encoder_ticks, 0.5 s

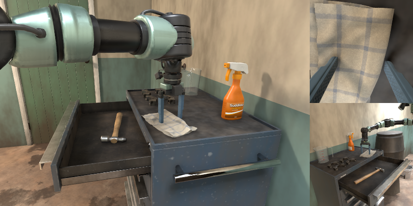R joints -16 91 -101 59 -84 81 -32, 447 394 122, 1 1 -100, 96 29 1, 78. Torso joints 642. Camera 205 -278 405, 24 92 -30, 97 -25 2
1861,3080,900,2719,1092,2964,1685,78,642

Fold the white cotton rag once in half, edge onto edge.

1862,3115,916,2727,1107,2994,1725,78,642
